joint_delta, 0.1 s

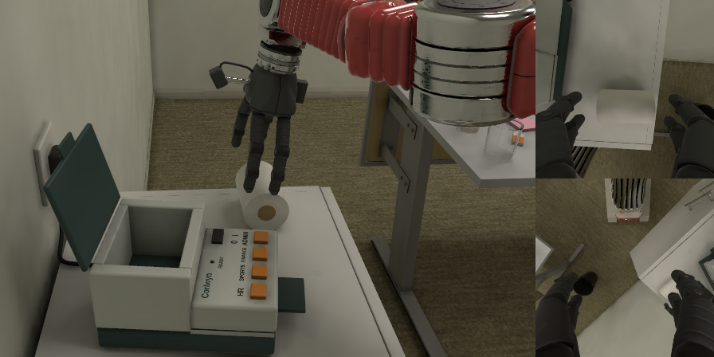R joints 85 13 -62 79 79 -115 -28, 542 -48 274, 0 0 -100, 0 100 0, 126, tips 18 -74 147, 18 74 147, -18 74 147, -18 -74 147. L joints 84 13 -88 46 -105 84 -9, 693 174 95, 12 13 -98, 74 -68 0, 121, tips 18 69 146, 18 -68 146, -18 -68 146, -18 68 147. Torso joints 530. Camera 226 787 504, 51 -71 -49, -80 -60 5

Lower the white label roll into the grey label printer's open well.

R500500500501500500500500 L490494497486497487495501t500500500i500500500m500500500r500501500
